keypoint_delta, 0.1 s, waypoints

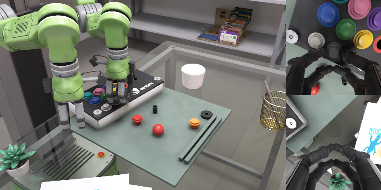R -184 438 541, -3 100 0, 24 1 -97, 0, tips 18 -4 147, 18 6 147, -18 6 146, -18 -5 146. L -79 482 712, 0 100 0, 29 0 96, 23, tips 18 20 147, 18 -19 147, -18 -7 143, -18 7 143. Base. Camera 551, -1 55 84, 100 2 0

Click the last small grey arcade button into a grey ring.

R500500501499500499499500499t500510495i500485493m500487494r500513494 L500501500502499505499499496t500502500i500498500m500496500r500504500 B500499500
